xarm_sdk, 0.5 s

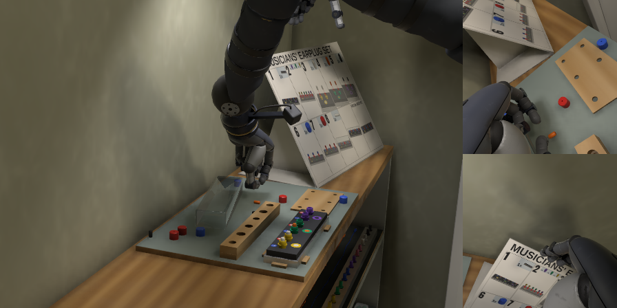R 551 46 345, 0 0 -100, 100 0 0, 96, tips 15 -12 123, 21 106 124, 4 106 125, -13 107 122, -28 104 102. L 514 255 43, 1 1 -100, -34 94 0, 8, tips 18 -31 106, 18 -63 108, 6 -44 74, -10 -40 66, -21 -39 60. Camera -274 1198 446, 65 -71 -27, -74 -68 3
right.set_servo_cartesian([550.9, 46.0, 344.5, -180.0, 0.0, 90.0])
right.set_gripper_position(850)
right.move_thumb(14.9, -12.0, 123.1)
right.move_index(21.1, 105.6, 124.2)
right.move_middle(3.9, 106.2, 125.3)
right.move_ring(-12.6, 106.7, 121.6)
right.move_little(-28.2, 104.3, 102.2)
left.set_servo_cartesian([513.7, 255.0, 43.1, 179.9, 0.9, -160.1])
left.set_gripper_position(68)
left.move_thumb(17.6, -30.7, 106.3)
left.move_index(18.1, -63.2, 108.0)
left.move_middle(6.3, -43.6, 74.5)
left.move_ring(-10.0, -40.1, 66.1)
left.move_little(-21.0, -39.0, 59.9)

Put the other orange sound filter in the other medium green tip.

right.set_servo_cartesian([550.9, 46.0, 344.4, -180.0, 0.0, 90.0])
left.set_servo_cartesian([518.5, 255.0, 21.2, 179.7, 5.7, -159.3])
left.set_gripper_position(67)
left.move_thumb(17.5, -30.7, 105.8)
left.move_index(17.9, -62.8, 108.3)
left.move_middle(6.3, -43.6, 74.6)
left.move_ring(-10.0, -40.1, 65.8)
left.move_little(-20.6, -39.0, 60.0)
